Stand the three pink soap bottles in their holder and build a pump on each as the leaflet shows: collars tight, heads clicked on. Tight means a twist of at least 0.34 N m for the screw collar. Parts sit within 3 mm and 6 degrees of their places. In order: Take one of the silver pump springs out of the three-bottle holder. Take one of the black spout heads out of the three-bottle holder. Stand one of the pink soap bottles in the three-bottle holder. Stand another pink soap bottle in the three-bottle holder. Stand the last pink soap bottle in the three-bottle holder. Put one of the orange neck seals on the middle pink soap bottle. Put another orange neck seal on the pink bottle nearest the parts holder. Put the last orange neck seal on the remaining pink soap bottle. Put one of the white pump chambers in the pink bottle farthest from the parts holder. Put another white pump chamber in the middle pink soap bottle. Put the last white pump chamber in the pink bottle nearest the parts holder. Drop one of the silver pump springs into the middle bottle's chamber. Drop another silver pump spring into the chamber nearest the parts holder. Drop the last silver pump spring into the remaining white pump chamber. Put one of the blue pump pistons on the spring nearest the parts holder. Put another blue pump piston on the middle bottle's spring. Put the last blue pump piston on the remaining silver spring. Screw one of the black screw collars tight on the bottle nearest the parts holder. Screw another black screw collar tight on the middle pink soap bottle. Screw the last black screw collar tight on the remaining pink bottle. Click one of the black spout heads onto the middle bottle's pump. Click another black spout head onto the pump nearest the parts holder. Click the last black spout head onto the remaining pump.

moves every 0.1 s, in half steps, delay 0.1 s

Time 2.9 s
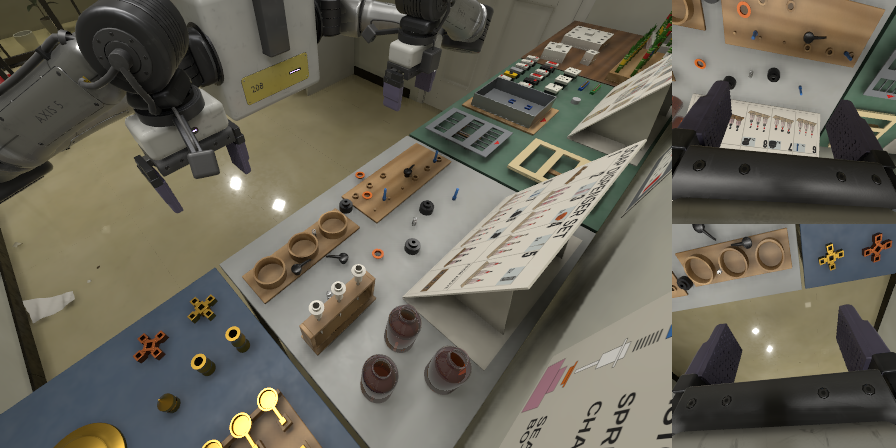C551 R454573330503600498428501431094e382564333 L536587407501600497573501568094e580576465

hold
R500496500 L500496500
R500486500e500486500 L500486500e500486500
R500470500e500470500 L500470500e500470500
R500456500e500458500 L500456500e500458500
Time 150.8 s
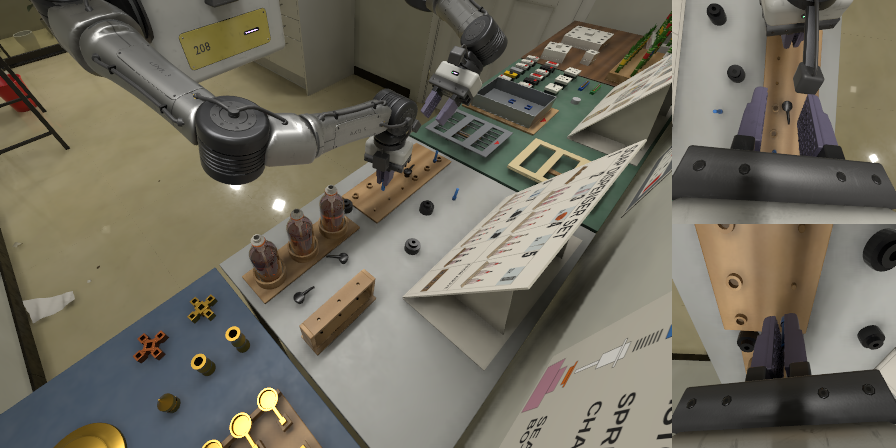C551 R523626388501600502585500448006e458566343 L552602410448573455436502577032e563565512

R432432454
R432432454
R432432454502500502500
R434432454
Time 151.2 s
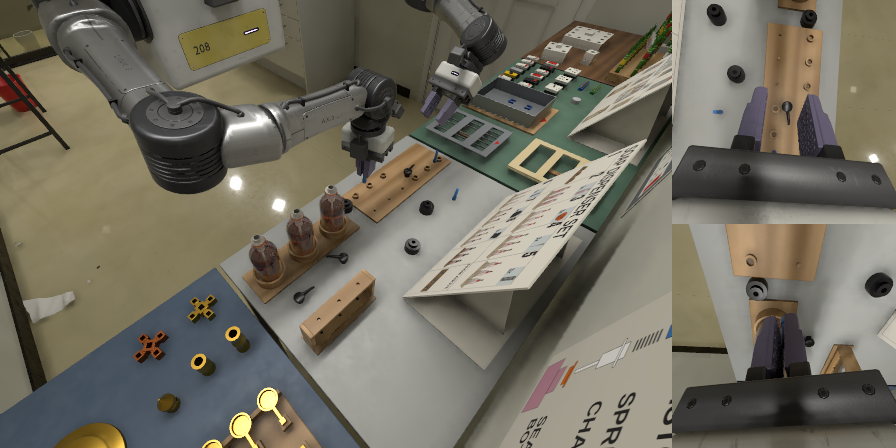C551 R509611378501600503586500448006e446557329 L552602410448573455436502577032e563565512

R434434454
R438440458
R454472472
R476504486
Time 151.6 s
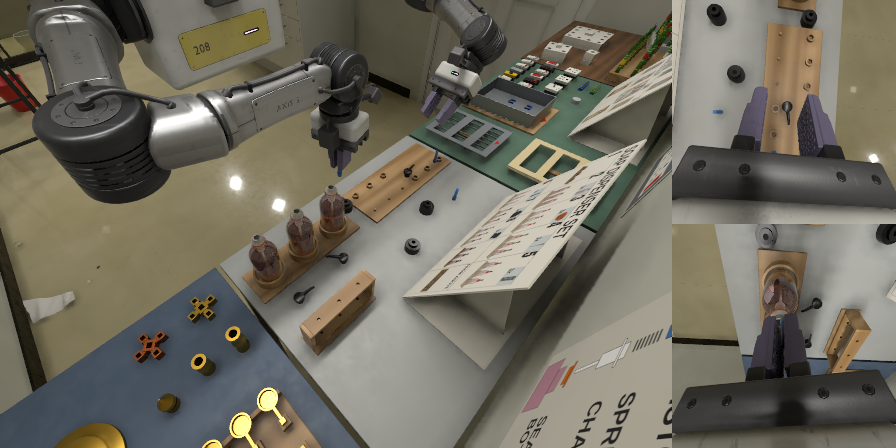C551 R497600370501600503585500448006e433550321 L552602410448573455436502577032e563565512

R492518496
R498514498
R500512498
R500512500
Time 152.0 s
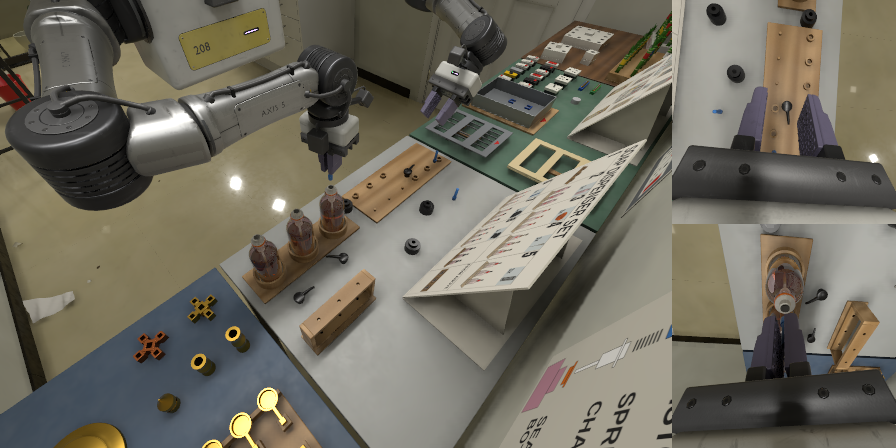C551 R495603369501600503585501448006e432552320 L552602410448573455436502577032e563565512

R500512502
R500510500
hold
hold
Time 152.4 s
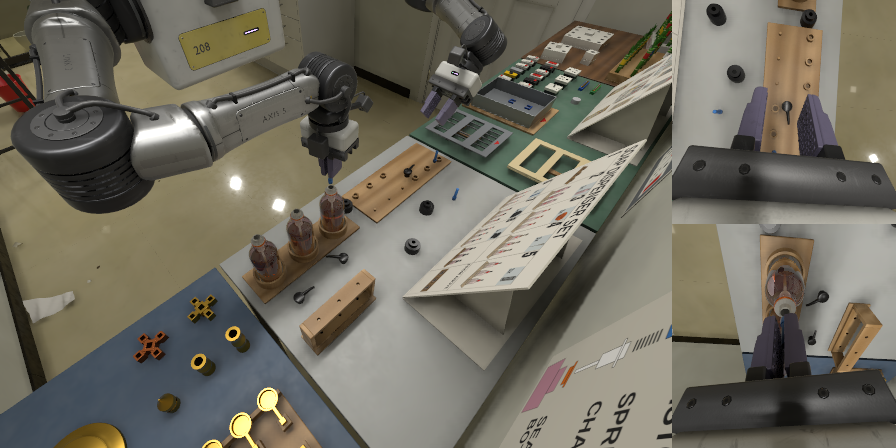C551 R495605369501600503585501448006e432553320 L552602410448573455436502577032e563565512

R500500500
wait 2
R500504500
R500508500
R500510500
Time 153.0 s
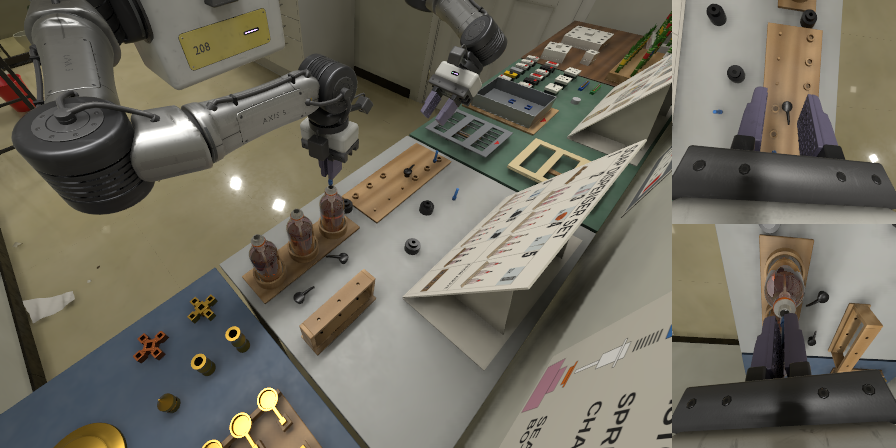C551 R495606369501600503585501448006e432554320 L552602410448573455436502577032e563565512

R500510500
R500510500
R500512500
R500512500e500500500
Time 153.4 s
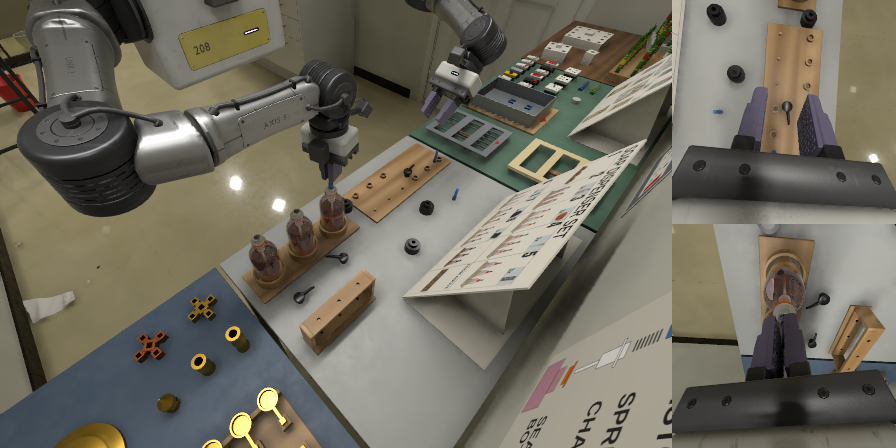C551 R495608369501600503585501448006e432555321 L552602410448573455436502577032e563565512

R500510502
R500508500
R500510500
R500512500
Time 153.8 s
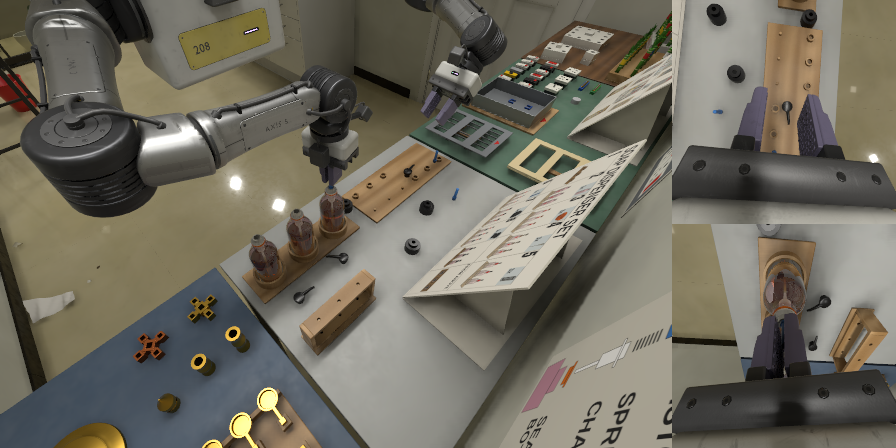C551 R495610369501600503585501448006e432556321 L552602410448573455436502577032e563564512

R500510500
R500500500
hold
hold
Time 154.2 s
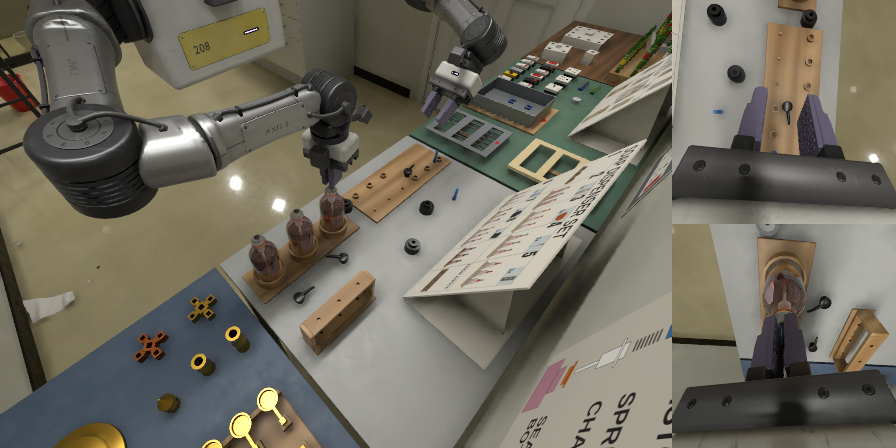C551 R496611369501600503585501448006e432556321 L552602410448573455436502577032e563564512

hold
hold
hold
R500500500500500500510
hold
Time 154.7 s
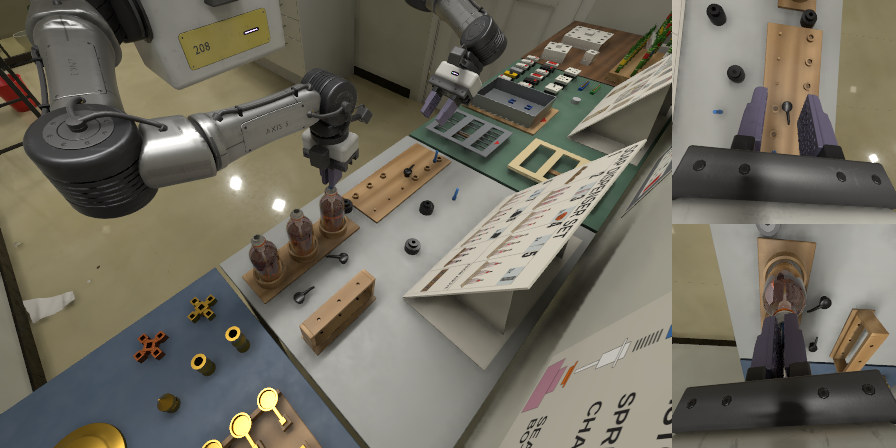C551 R496611369501600503585501448006e432556321 L552602410448573455436502577032e563564512

hold
hold
hold
hold
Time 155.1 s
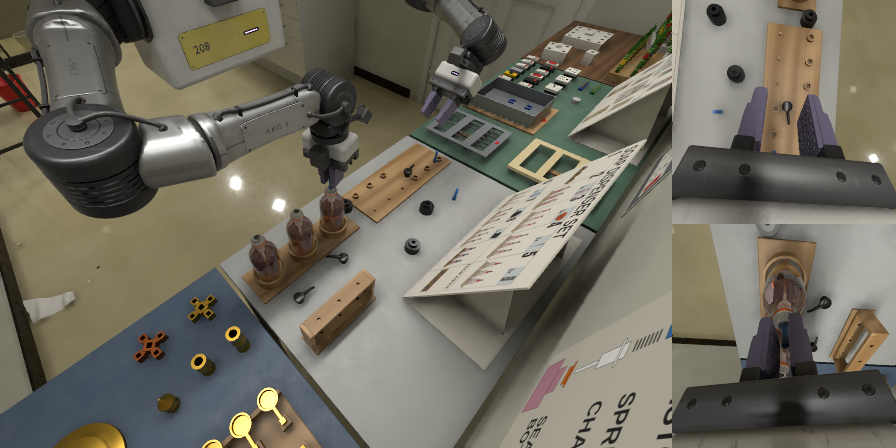C551 R496611369501600503585501448016e432556321 L552602410448573455436502577032e563564512

hold
hold
R500478500 L512520490506502490494
R496454498 L528542476514506480500
R484438486 L542562462522510468500
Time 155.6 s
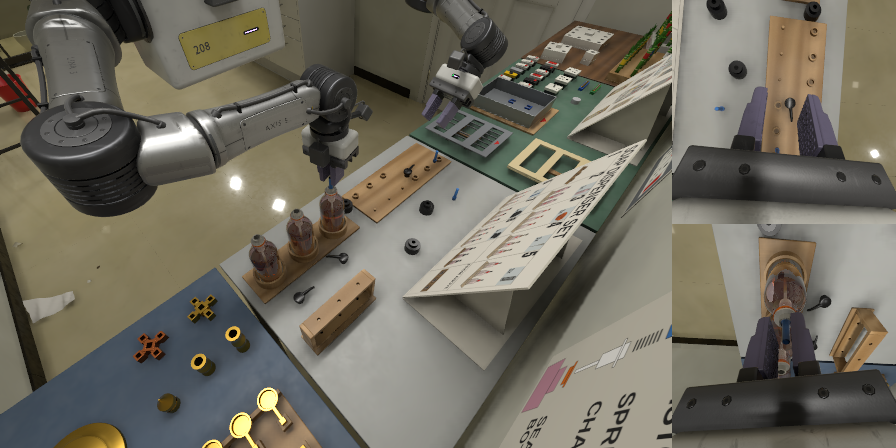C551 R495604369501600503586501448016e432553320 L556608407454580462438502579027e563566508

R466440474 L552574454526512460500
R440462458 L554582452528512456497
R422484444 L554584452530512456500
R414496437 L556582450530512454500
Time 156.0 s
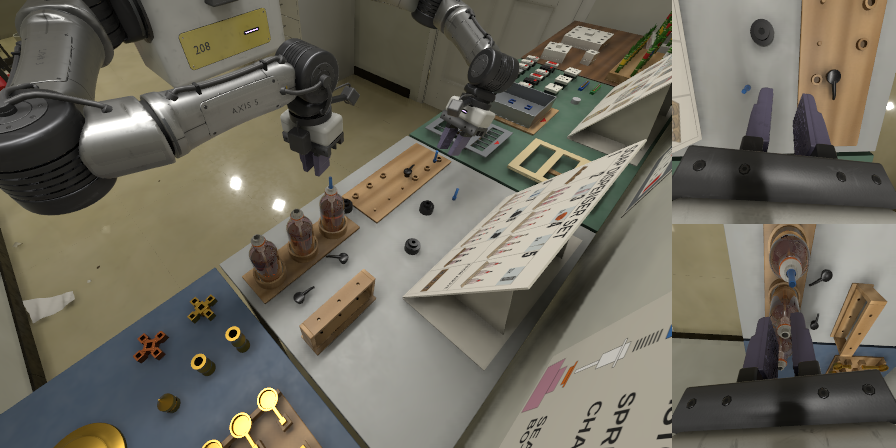C551 R482597359501600503585501448016e418549314 L567627397480597484447503585023e565570488

R414498437e392490473 L554578454528512456500e495508398
R414500437e390488481 L538566470524510464500
R414498437 L520552490518506472500
R414498437 L508532500510504484500
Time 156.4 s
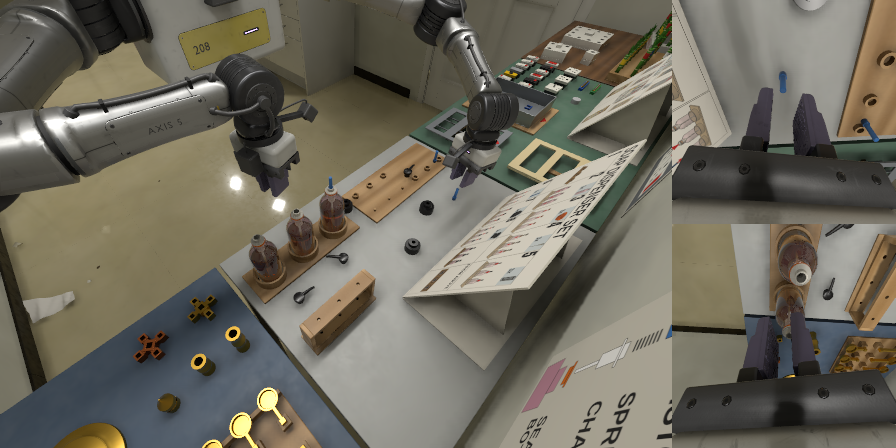C551 R466597347501600503586501448016e394547310 L574639392501600499452501588023e564572472

R416498437 L502512502
R416498437
R416496437
R414498437
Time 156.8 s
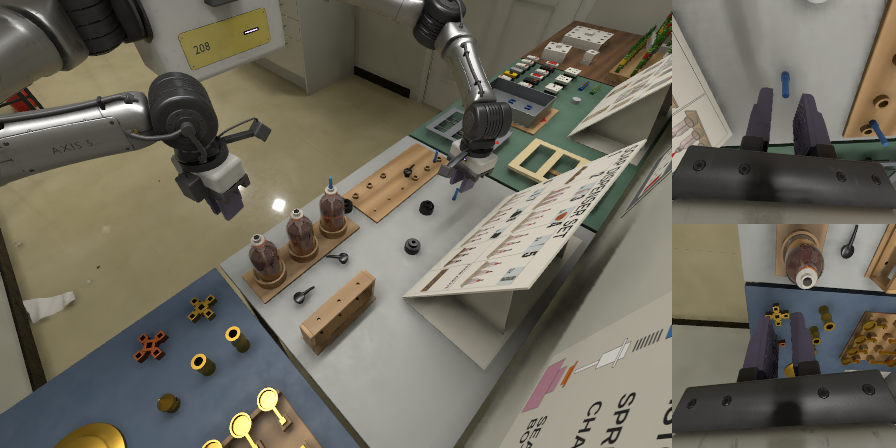C551 R445596332501600503586501448016e370546312 L575641392503600501453501588023e563572471

R414498437
R416498437
R418498437
R418498437
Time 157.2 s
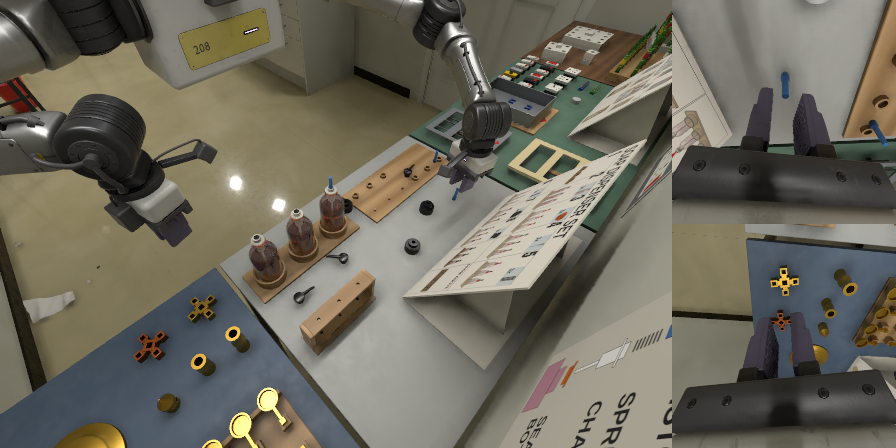C551 R427596319501600503586501448016e349545320 L575641392503600501453501588023e563572471

R420498439
R434498452
R452500466
R476500482
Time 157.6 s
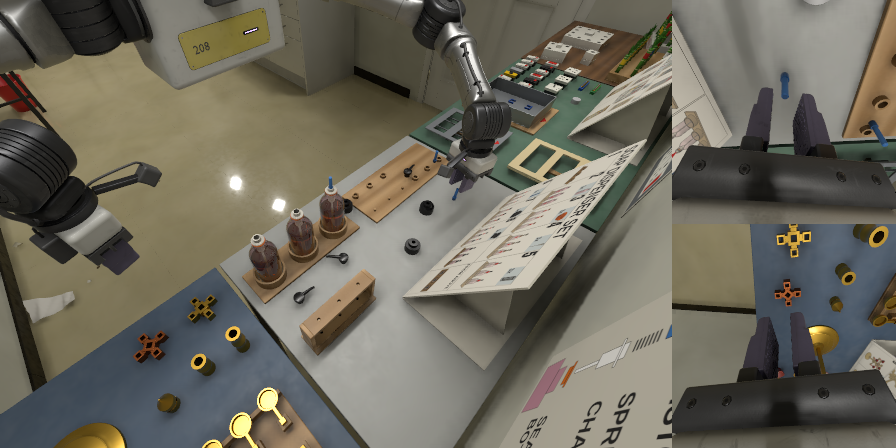C551 R414596309501600503585501448016e336545327 L574641392503600501453501588023e563572471

hold
R500500500
hold
L500504500
L500516502
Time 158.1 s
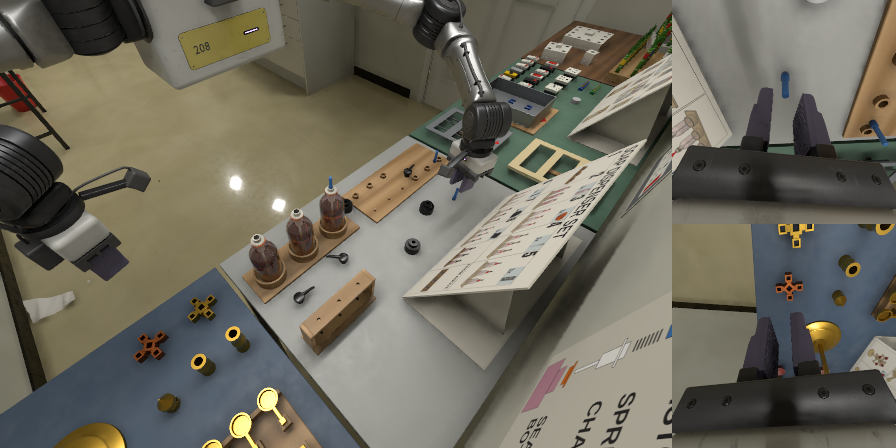C551 R414596309501600503585501448016e335544328 L575641392503600501453501588023e563572471

L500528502
L500530500
L502522498
L502512500
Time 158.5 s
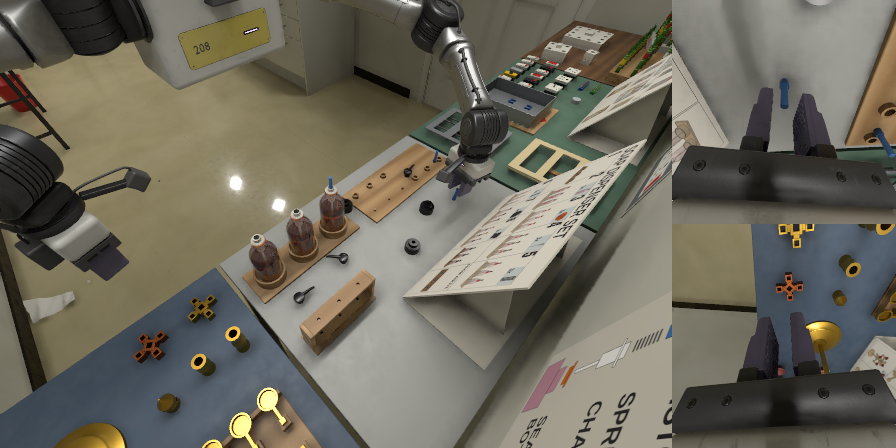C551 R414596309501600503585501448016e335544328 L575647392503600501453501588023e562575470

hold
hold
L500500500498498500496
hold
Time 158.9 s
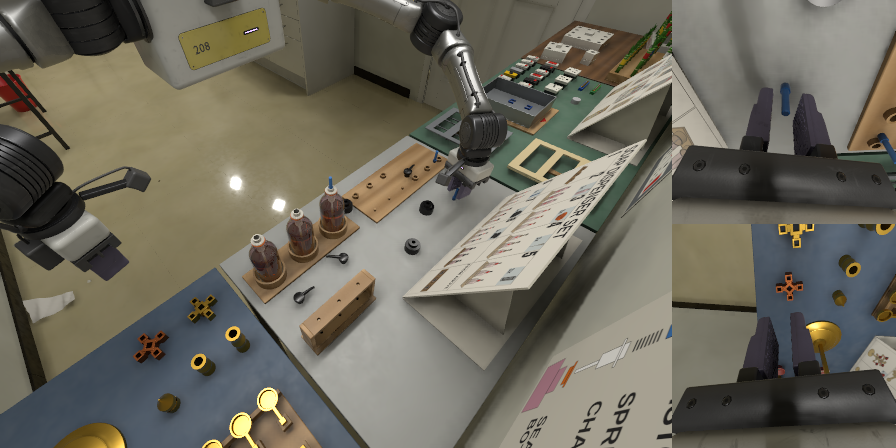C551 R414596309501600503585501448016e335544328 L575647393503600500453501588023e562575470

L500500500500500500500
hold
hold
hold
hold
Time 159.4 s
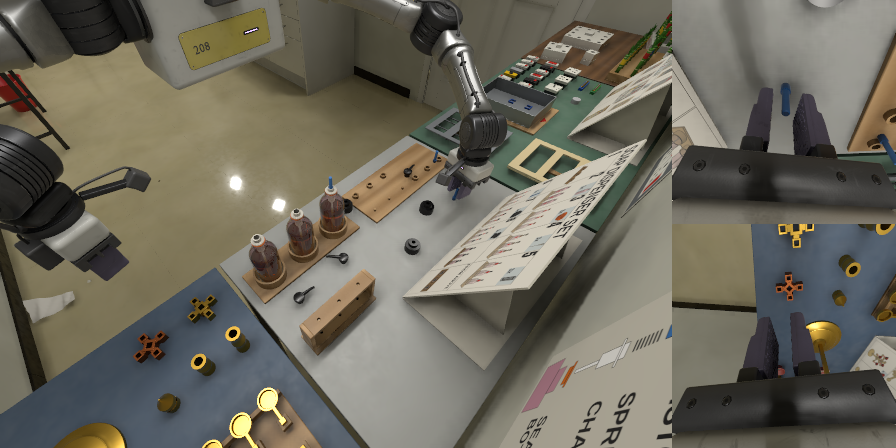C551 R414596309501600503585501448016e335544328 L575647393503600500453501588019e562575470

L500500500500500500496
hold
L500500500500500500496
hold
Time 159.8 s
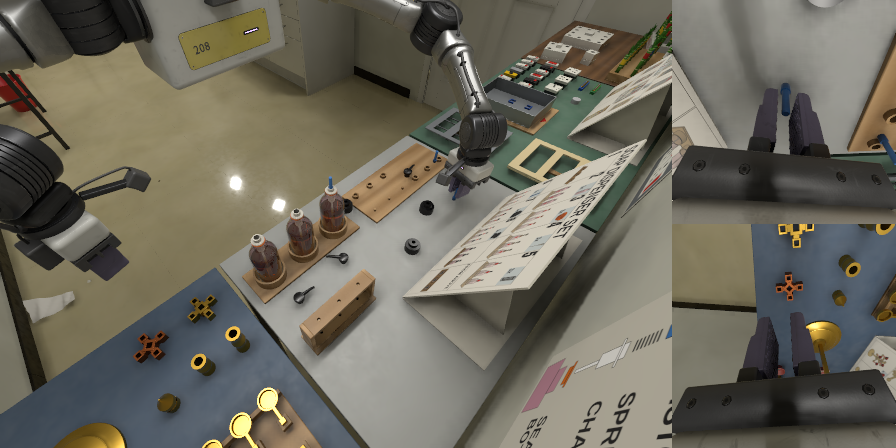C551 R414596309501600503585501448016e335544328 L575647393503600500453501588011e562575470

L500500500500500500497
hold
L500500500500500500497
hold
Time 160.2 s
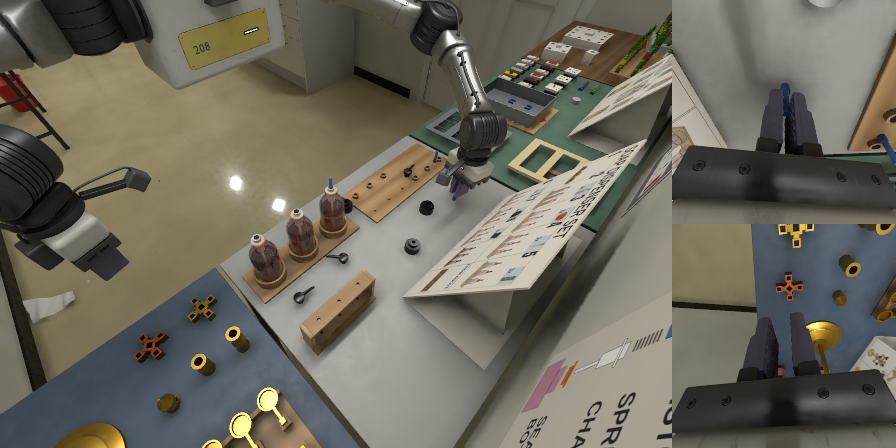C551 R414596309501600503585501448016e335544328 L575647393503600500453501588006e562575470

hold
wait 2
L500474500
L496448498
L474434488500502500500
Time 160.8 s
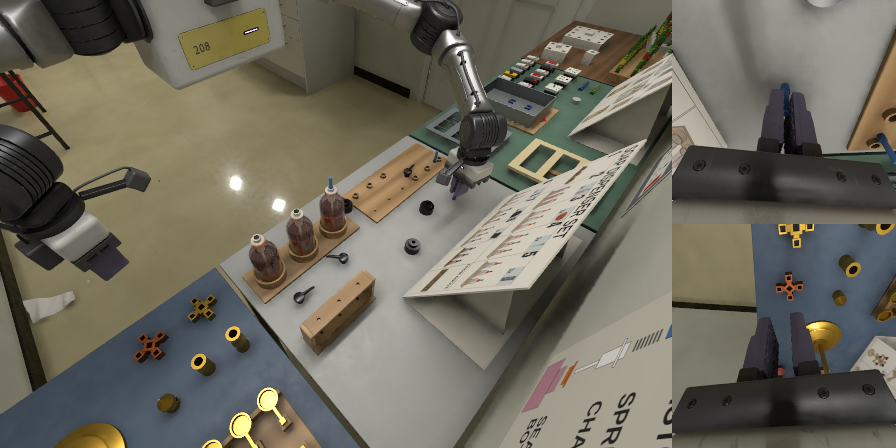C551 R414596309501600503585501448016e335544328 L575644393503600500453501588006e563573471

L444440476500504500500
L418450465500506500500e502482478
L404460459500508500500e498486466
L400464457500508500500e494492458
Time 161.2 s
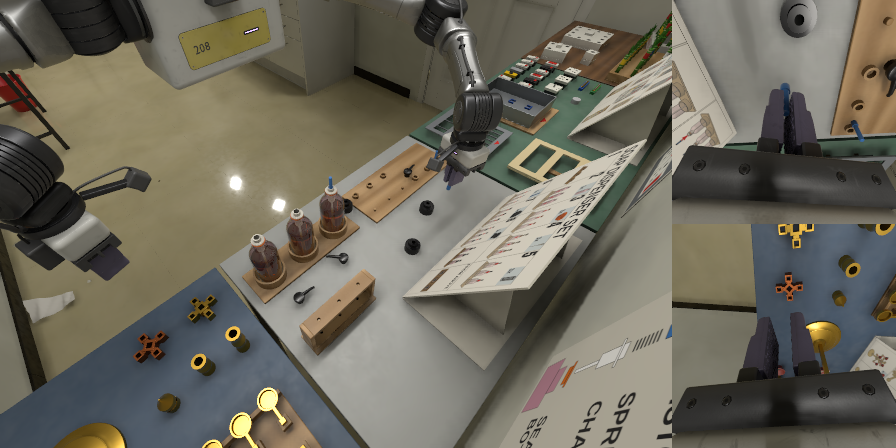C551 R414596309501600503585501448016e335544328 L562632387504600500456502590006e564569467

L400464457500508500500e490496454
L400462457500508502500e488494448
L400464457500508502500
L400464457502508500500
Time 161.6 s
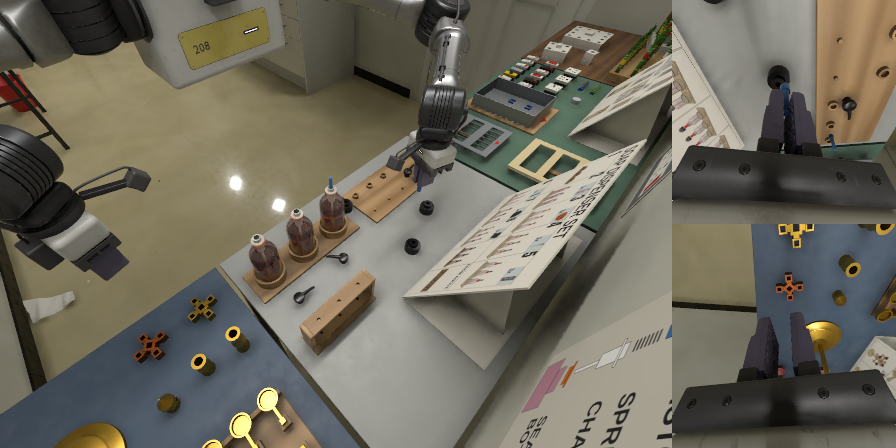C551 R414596309501600503585501448016e335545328 L538623377504600499462502592006e561568456

L400462459502508500500
L398462457500508500500
L398464457500508500500e468488428
L400464459500508500500
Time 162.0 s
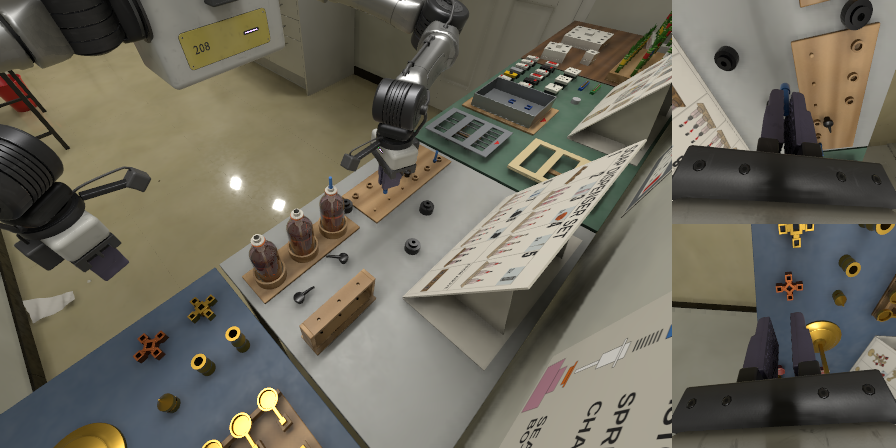C551 R414596309501600503585501448016e335545328 L516615368504600500467501595006e555567441

L402462459500508500500
L402462459500508502500
L402462459500508502500
L400462459500508500500
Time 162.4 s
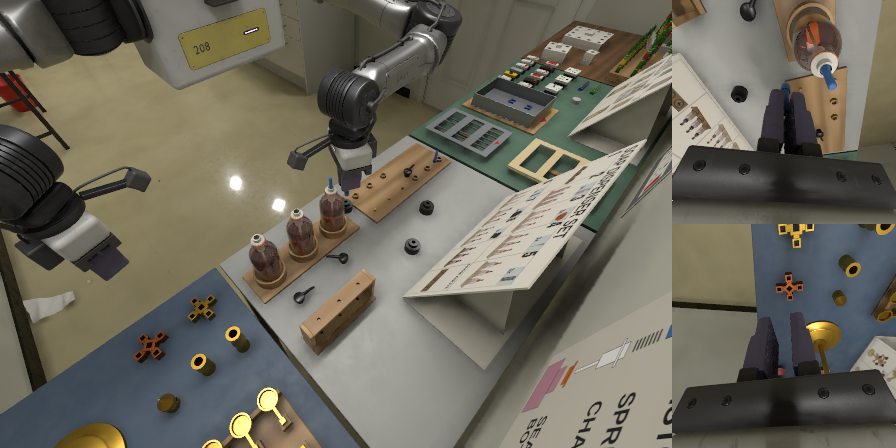C551 R414596309501600503585501448016e335545328 L498608361503600500472501596006e545565426

L404466459500508500500e440478430
L422486468
L448506478500504500500
L474516490
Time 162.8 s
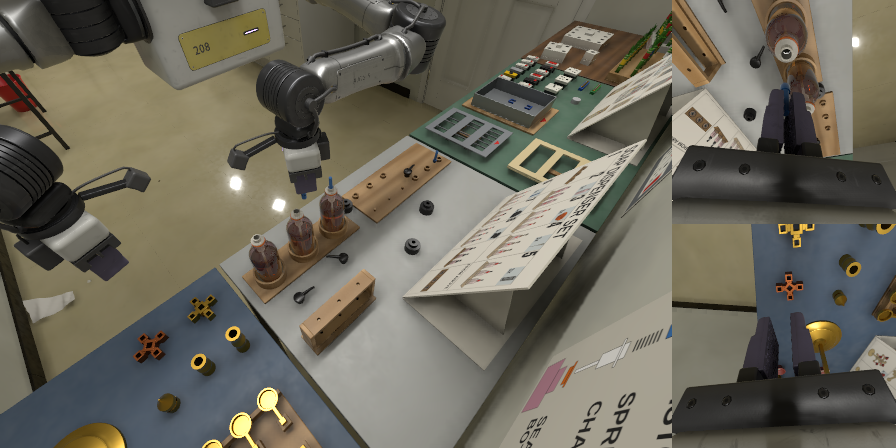C551 R414596309501600503585501448016e335545328 L479603353504600500477501597006e534562414

L492514498
L500514500
L502512500
L500512500
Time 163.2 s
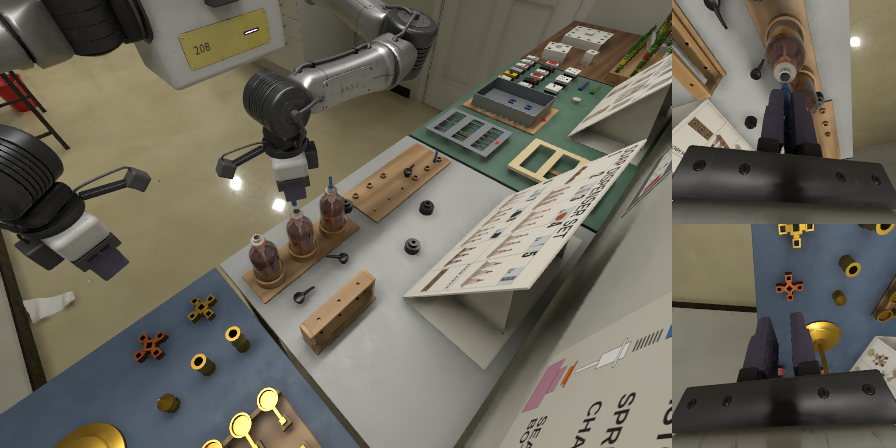C551 R414596309501600503586501448016e335545328 L477606353504600500478501597006e533564414

L500510500
L500508500
hold
hold
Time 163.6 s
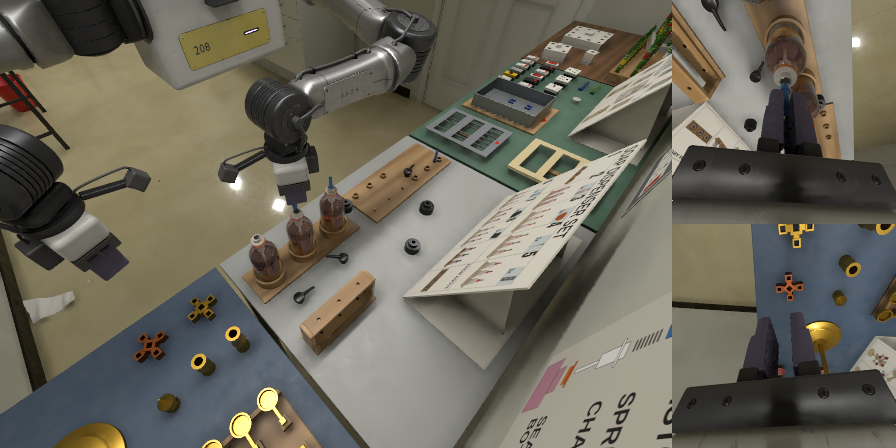C551 R414596309501600503585501448016e335545328 L477608353504600500478501597006e533565414

hold
L502502500
L502506502
L502508502
L500510502
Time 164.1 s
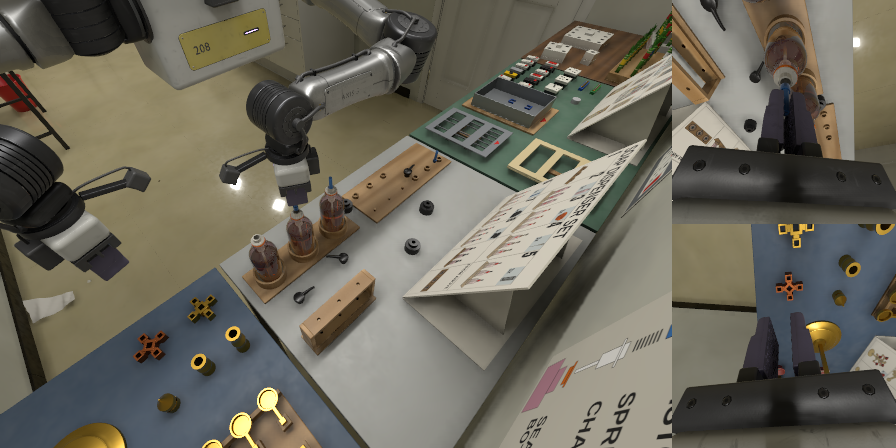C551 R414596309501600503585501448016e335545328 L478609353504600500478501597006e533566414

L500510500
L500510500
L500510500
L500510500
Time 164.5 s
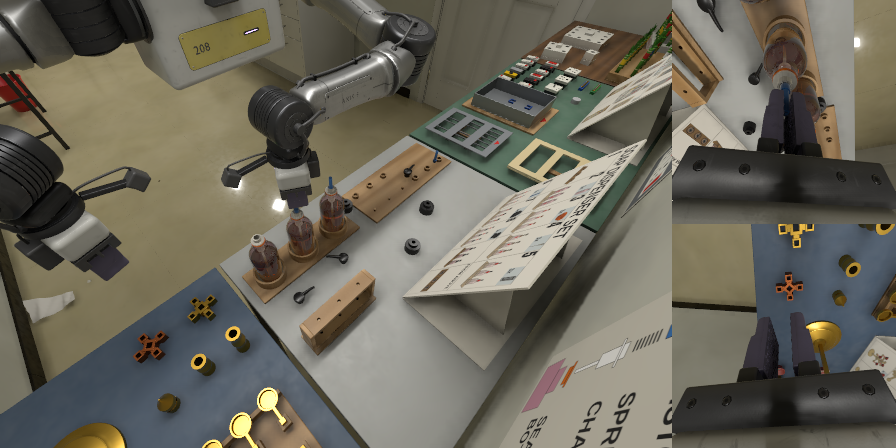C551 R414596309501600503585501448016e335545328 L478611353504600500478501597006e533567415

L500510500
L500510500
L500510500
L500510500
